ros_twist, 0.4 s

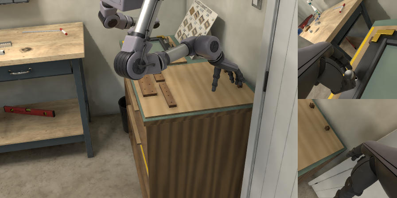R 257 -318 173, -1 -10 -100, 100 5 -2, 96, tips 15 -12 123, 26 105 124, 5 106 125, -16 106 122, -40 102 103. L 301 557 75, 0 0 -100, 64 -77 0, 21, tips 14 -25 125, 22 -62 125, 5 -62 126, -12 -43 56, -28 -40 50. Base. Camera -613 -1240 843, 42 76 -51, 86 -50 -4

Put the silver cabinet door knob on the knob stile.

right_twist: {linear: {x: 0.000, y: 0.000, z: 0.000}, angular: {x: 0.00, y: 0.00, z: 0.00}}
right_gripper: {position: 0.096}
right_thumb: {thumb_x: 0.000, thumb_y: 0.000, thumb_z: 0.000}
right_index: {index_x: 0.000, index_y: 0.000, index_z: 0.000}
right_middle: {middle_x: 0.000, middle_y: 0.000, middle_z: 0.000}
right_ring: {ring_x: 0.000, ring_y: 0.000, ring_z: 0.000}
right_little: {little_x: 0.000, little_y: 0.000, little_z: 0.000}
left_twist: {linear: {x: 0.004, y: 0.004, z: -0.019}, angular: {x: -0.01, y: -0.02, z: 0.00}}
left_gripper: {position: 0.006}
left_thumb: {thumb_x: 0.002, thumb_y: -0.014, thumb_z: -0.005}
left_index: {index_x: -0.003, index_y: 0.005, index_z: -0.003}
left_middle: {middle_x: 0.000, middle_y: 0.007, middle_z: -0.005}
left_ring: {ring_x: 0.000, ring_y: 0.000, ring_z: 0.000}
left_little: {little_x: 0.000, little_y: 0.000, little_z: 0.000}
cmd_vel: {linear: {x: 0.000, y: 0.000}, angular: {z: 0.000}}
